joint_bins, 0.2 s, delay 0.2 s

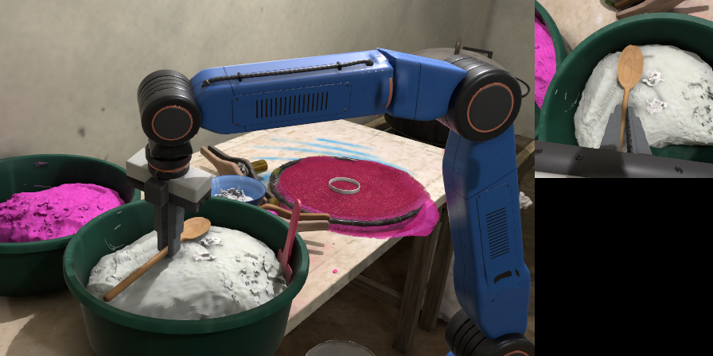R joints -52 13 83 -13 85 -50, 726 415 127, 16 -15 -98, -96 -23 -12, 10. Camera 95 1012 656, 53 -74 -42, -79 -61 7

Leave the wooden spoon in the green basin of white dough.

128 128 128 128 128 128 60
